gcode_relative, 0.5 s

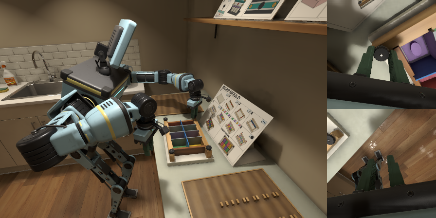R 420 -360 200, 0 0 -100, -24 -97 0, 22. L 608 98 90, 0 0 -100, -52 -86 0, 27. Base. Camera 575 -846 674, -15 86 -49, 99 15 -4

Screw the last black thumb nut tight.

T2 G91 G1 X-0.1 Y-0.4 Z-0.1 A0.0 B-0.1 C-29.3 S0.0
